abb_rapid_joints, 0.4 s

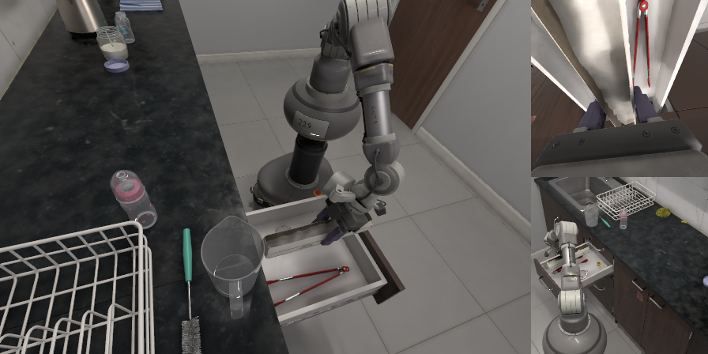R joints -13 60 23 83 -63 50 116, 599 197 172, 29 -30 -91, 71 70 0, 48. Torso joints 31. Camera 977 167 759, -61 -25 -76, -45 89 8
MoveAbsJ [-13.4,59.7,22.5,83.4,-62.7,49.5,116.4], vmax, fine, tool0;
g_MoveTo 47.7;
Set_torso [31.4];

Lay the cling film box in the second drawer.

MoveAbsJ [-14.0,65.2,19.9,80.3,-64.8,46.2,117.7], vmax, fine, tool0;
g_MoveTo 43.0;
